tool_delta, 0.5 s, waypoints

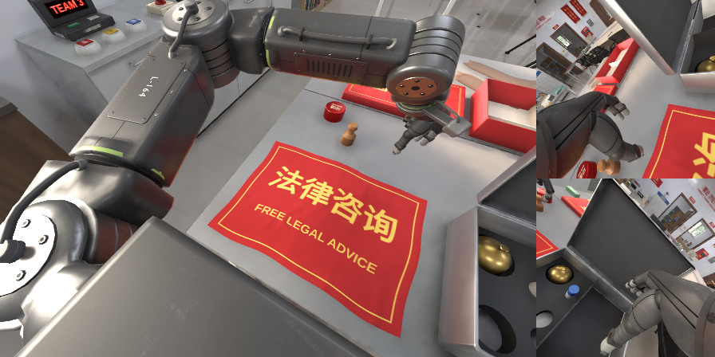R 536 210 -43, 0 100 0, 50 0 87, 81, tips 13 -10 103, 18 89 104, 3 89 105, -11 90 102, -24 88 86. L 281 304 295, 1 100 0, -90 1 -44, 51, tips 13 -8 105, 20 -71 105, 5 -71 105, -8 -34 55, -18 -33 50. Base. Head 30 55. Camera 1241, 0 82 57, 100 0 0

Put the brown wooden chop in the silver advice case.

R500500500500500500500 L344474540499499482500t500500500i500500500m500500500l500500500 B500500500 E499500
